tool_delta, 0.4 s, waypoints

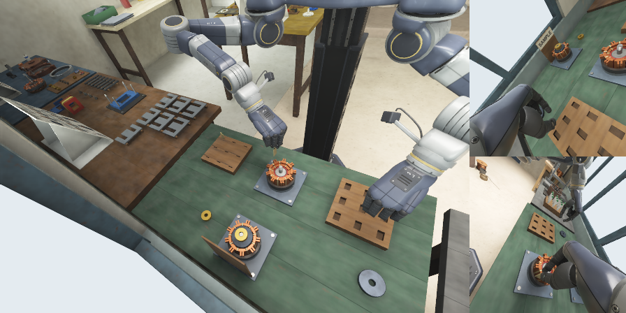R 44 513 449, 2 100 -8, 68 -7 -73, 0, tips 15 39 125, 17 51 125, 7 44 65, -10 42 58, -22 41 53. L 245 510 221, 0 100 0, 84 0 54, 5, tips 15 -33 124, 16 -61 125, 7 -44 74, -10 -40 66, -22 -39 60. Base. Camera 1441, -13 77 63, 99 17 0

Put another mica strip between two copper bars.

R503538500501497535500t502511496i501495498m500500500r500500500l500500500 L500500500500500500499t500500500i500500500m500500500r500500500l500500500 B500500500
